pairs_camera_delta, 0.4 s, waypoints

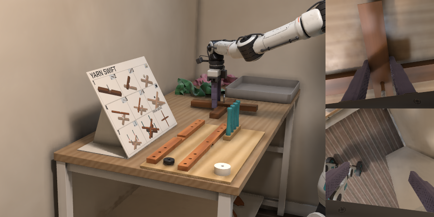R 950 -393 2078, -2 97 25, 86 -11 50, 128. L 242 -20 2014, 2 96 27, 39 -26 88, 40. Base. Camera 512, 2 -97 -25

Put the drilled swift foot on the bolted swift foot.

R: position x=+0 y=+0 z=+0 | L: position x=+1 y=+4 z=+1 grip=-11
